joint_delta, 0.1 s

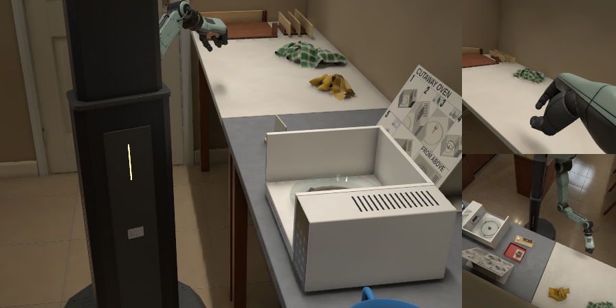R joints 48 17 98 -21 -64 49, 493 -529 119, 35 -23 -91, -3 -97 24, 8, tips 19 36 148, 21 75 150, 7 52 89, -14 49 79. Torso joints 753. Base. Camera -1637 341 821, 81 -36 -45, -40 -92 0

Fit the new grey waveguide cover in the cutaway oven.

R501501498502502499500t500499500i500501500m500500500r500500500 B519500474
